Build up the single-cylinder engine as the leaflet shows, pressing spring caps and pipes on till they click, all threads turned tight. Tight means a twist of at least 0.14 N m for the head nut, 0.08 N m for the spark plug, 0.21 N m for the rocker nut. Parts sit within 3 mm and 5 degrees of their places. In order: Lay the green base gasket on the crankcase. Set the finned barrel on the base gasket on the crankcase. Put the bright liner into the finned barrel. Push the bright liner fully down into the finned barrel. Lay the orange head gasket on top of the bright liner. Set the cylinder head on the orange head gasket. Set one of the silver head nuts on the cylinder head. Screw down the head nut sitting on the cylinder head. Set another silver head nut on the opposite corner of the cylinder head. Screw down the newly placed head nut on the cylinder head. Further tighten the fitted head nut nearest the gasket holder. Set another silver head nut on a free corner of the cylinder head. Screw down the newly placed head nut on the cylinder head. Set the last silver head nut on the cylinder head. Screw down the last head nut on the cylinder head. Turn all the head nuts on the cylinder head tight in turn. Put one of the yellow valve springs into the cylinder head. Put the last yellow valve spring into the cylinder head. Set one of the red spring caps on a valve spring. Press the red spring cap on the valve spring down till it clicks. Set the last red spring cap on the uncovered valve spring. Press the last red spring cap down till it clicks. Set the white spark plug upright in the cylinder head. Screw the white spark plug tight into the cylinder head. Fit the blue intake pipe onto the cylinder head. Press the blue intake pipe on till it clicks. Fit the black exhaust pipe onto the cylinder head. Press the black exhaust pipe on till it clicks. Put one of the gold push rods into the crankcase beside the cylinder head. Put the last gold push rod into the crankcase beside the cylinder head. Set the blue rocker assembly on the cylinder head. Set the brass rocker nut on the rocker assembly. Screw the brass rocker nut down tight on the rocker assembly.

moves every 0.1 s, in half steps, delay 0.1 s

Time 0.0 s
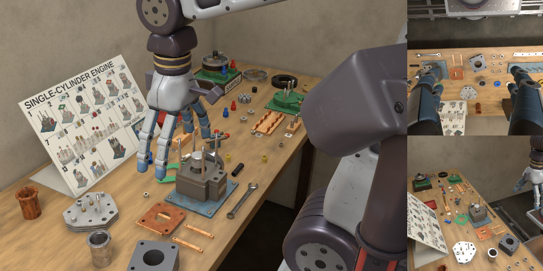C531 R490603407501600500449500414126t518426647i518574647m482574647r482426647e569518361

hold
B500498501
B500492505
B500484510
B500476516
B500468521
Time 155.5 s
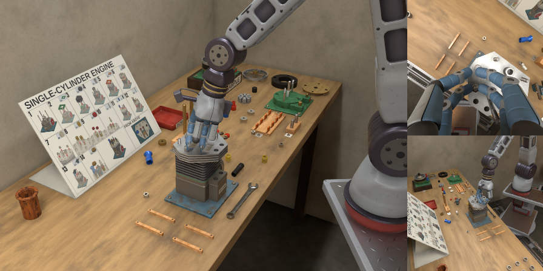C531 R498645474477597499498500600000t518493642i518503641m482512645r482489646e579520453

Rt500532475i500460461m500449452r500551451
Rt500526481i500466471m500454462r500547461
Rt500532474i500461461m500448450r500551450
R500500500500500500500t500527481i500466471m500454463r500546463
R500500500500498500500t500510494i500485492m500479490r500521490
R500500500500494500500t500498500i500501500m500499500r500501500
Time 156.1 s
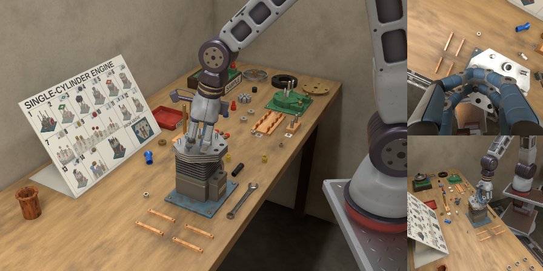C531 R498645474480598501504500600000t518493641i518502640m482511645r482489645e578521453

R501500498502484504500i500501500m500501500r500499500
R502500497503472509500t500499500i500501500
R503500495503456514500i500501500
R505500493501442516500m500500499r500500499
R506500495500434517500t500501500
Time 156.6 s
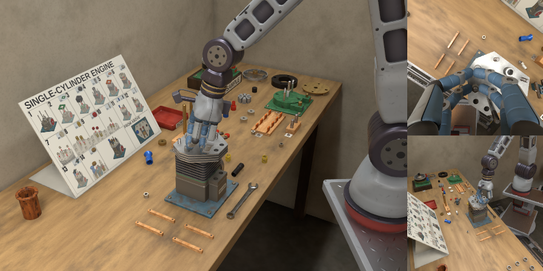C531 R498645473473596496479498598000t518490642i518505641m482514646r482487646e581520453

R506502492507422505500t500502500
R502504489516406484500t500502499
R502506487525394471500
R508506488532392468500t500501499r500502500
R511506491529390479500
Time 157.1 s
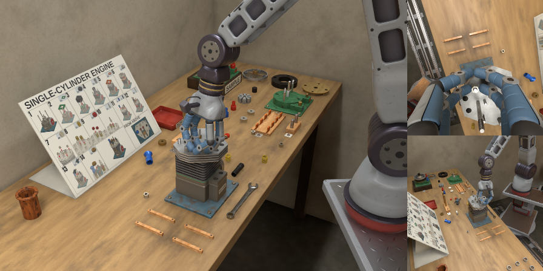C531 R500645470493599492410497544000t518491642i518505641m482514645r482486645e574522454

R513504495521388488500
R514500500512386496500
R515500503506386499500r500502500
R512500504500414500500
R506500502500458500500r500503500
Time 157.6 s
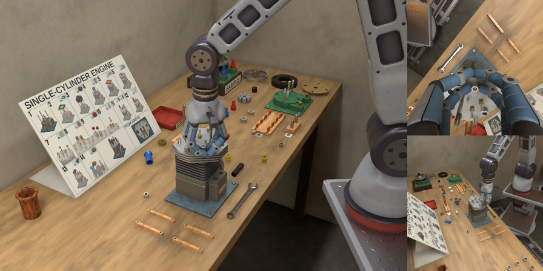C531 R504646470501600500410501456000t518491642i518505641m482514645r482486646e574522452

Rr500503499
hold
Rt500498502i500504503m500504502r500501500
R498500499500504500500t500494505i500507506m500500502r500499501
R498500499500510500500t500496505i500505506m500499502
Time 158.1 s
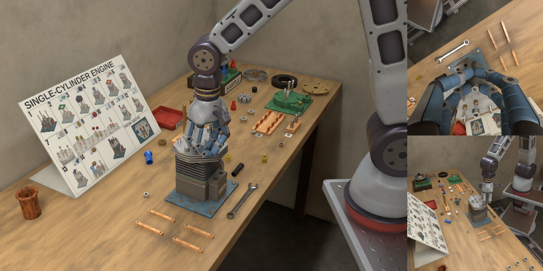C531 R504646470500600500415500448001t518490643i518507642m482515646r482486646e574522452

R494500498500536500500t500499503i500503503m500496500
R489502498498568499500t500503499i500495498m500493497r500508497
R485502497496594499500t500518491i500474486m500473486r500529486
R484500499492612502500t500528483i500461473m500460474r500542473
R485498504482618509500m500461474r500542472
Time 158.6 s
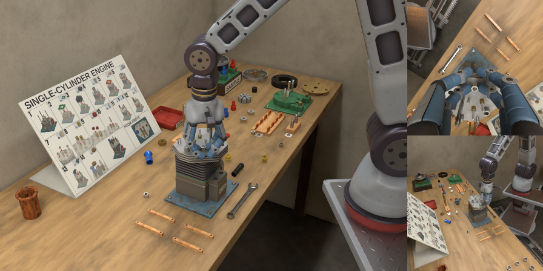C531 R502646470500600498400500510000t518493644i518503643m482511645r482488646e572523453

R489496509471616521500t500517490i500477484m500469481r500534480
R492494512470614530500t500510495i500486492m500477489r500525488
R495494514473614532500t500503498i500495497m500486494r500516494
R498496511481588524500t500496501i500505502m500496499r500506499
R498500506491542513500t500495501i500506502m500496499r500504499
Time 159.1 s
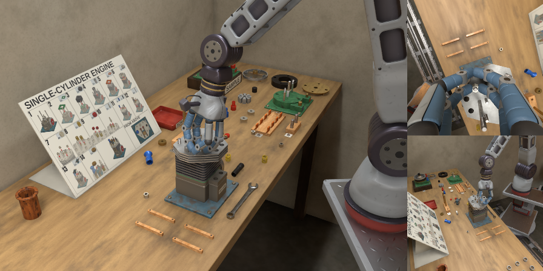C531 R499644472472595488449495586000t518492644i518503643m482512646r482488646e582520454

R499502502
Rt500504498i500494497m500486494r500514495
Rt500519490i500474484m500468481r500532482
Rt500532478i500459465m500453461r500548462
Rt500532475i500459461m500449454r500551454
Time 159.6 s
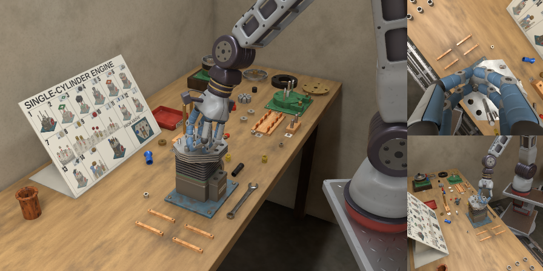C531 R499644472467594489458496591000t518492643i518502641m482511646r482489645e582520454

Rt500526481i500466471m500454464r500546464
Rt500520486i500473479m500461472r500540472
Rt500514491i500480487m500468480r500533480
Rt500507495i500489493m500475487r500525487
Rt500501499i500498499m500484493r500517493
Rt500494502i500508503m500494498r500507498
R500502500500500500500t500493503i500510505m500497499r500504500
